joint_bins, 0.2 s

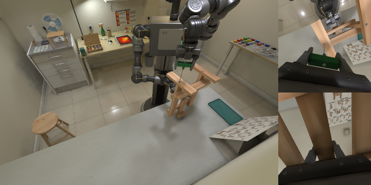R joints 27 8 -89 100 53 -23 13, 480 115 251, 83 56 2, -56 83 0, 48. L joints 135 -7 -120 72 -73 53 158, 534 14 555, 1 1 -100, 10 100 1, 75. Torso joints 886. Base. Camera 1135 -186 975, -69 -6 -73, -7 100 -2

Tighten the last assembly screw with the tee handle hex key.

128 128 128 128 128 128 128 88 129 129 126 131 134 127 112 151 128 128 128 128
